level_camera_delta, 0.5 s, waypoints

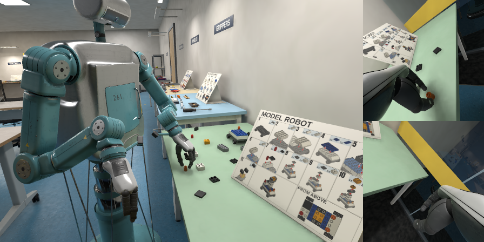R -145 356 445, 0 100 0, 44 0 -90, 15, tips 15 26 124, 15 68 125, 7 44 74. L 0 428 827, -1 100 0, -82 0 57, 12, tips 15 -27 124, 15 -66 125, 6 -43 74. Base. Camera 458, -1 27 96, 100 4 0

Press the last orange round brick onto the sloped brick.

R500500500500500500499t500500500i500500500m500500500 L500507500500500500491t500494500i500507500m500500500 B500500500
